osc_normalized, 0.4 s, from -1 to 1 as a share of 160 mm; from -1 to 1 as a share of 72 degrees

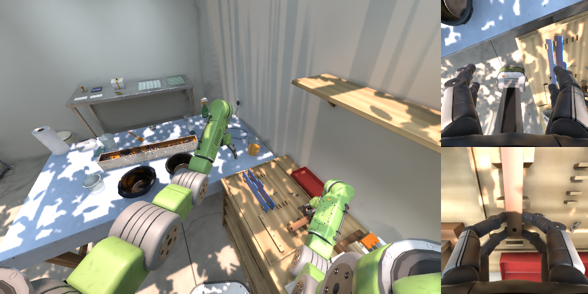R 393 -484 65, 0 1 -100, 93 36 0, 20, tips 18 -18 146, 18 18 146, -18 18 146, -18 -18 146. L 636 -38 293, 0 0 -100, 0 -100 0, 126, tips 18 74 147, 18 -74 147, -18 -74 147, -18 74 147. Base. Camera 117 -7 837, 73 -4 -69, -6 -100 0

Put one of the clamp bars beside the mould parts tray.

[0.001, 0.003, -0.027, 0.000, 0.000, 0.000, 0.92, 0.000, 0.000, 0.000, 0.000, 0.000, 0.000, 0.000, 0.000, 0.000, 0.000, 0.000, 0.000, 0.000, 0.000, 0.000, 0.000, 0.000, 0.000, -1.00, 0.000, 0.000, 0.000, 0.000, 0.000, 0.000, 0.000, 0.000, 0.000, 0.000, 0.000, 0.000, 0.000, 0.000, 0.000]
